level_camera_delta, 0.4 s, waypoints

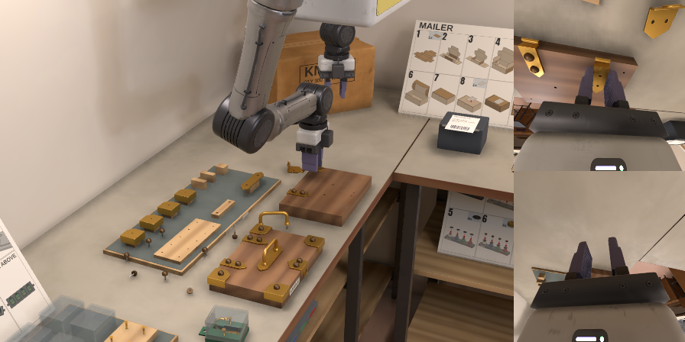R 214 701 1992, 0 100 0, 100 0 4, 30. L 132 785 1698, 0 100 0, 42 0 91, 21. Base. Camera 1648, 0 43 90, 100 1 0

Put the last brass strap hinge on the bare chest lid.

R500500500500500500500 L500510499500500500490 B500500500
